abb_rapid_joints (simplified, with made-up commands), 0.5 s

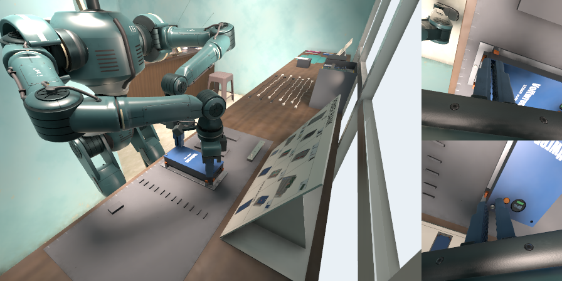R joints 79 21 -88 78 -100 86 -160, 518 -77 61, 0 0 -100, -61 79 0, 12. L joints 95 12 -111 108 -92 70 -168, 349 -8 61, 0 0 -100, 99 12 0, 5. Torso joints 431. Base. Camera 754 -465 462, -43 72 -54, 85 52 2
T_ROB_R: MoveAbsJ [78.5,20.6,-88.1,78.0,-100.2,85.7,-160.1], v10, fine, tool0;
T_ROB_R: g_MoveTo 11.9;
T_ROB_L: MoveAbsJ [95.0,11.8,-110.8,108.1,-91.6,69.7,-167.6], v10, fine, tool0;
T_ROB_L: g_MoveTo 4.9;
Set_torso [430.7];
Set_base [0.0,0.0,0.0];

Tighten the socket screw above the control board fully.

T_ROB_R: MoveAbsJ [77.1,20.5,-85.9,78.2,-101.8,87.2,-138.8], v20, fine, tool0;
T_ROB_R: g_MoveTo 1.6;
T_ROB_L: MoveAbsJ [94.8,11.9,-110.3,108.0,-91.6,70.2,-145.8], v10, fine, tool0;
T_ROB_L: g_MoveTo 20.1;
Set_torso [429.8];
Set_base [0.1,0.0,0.0];
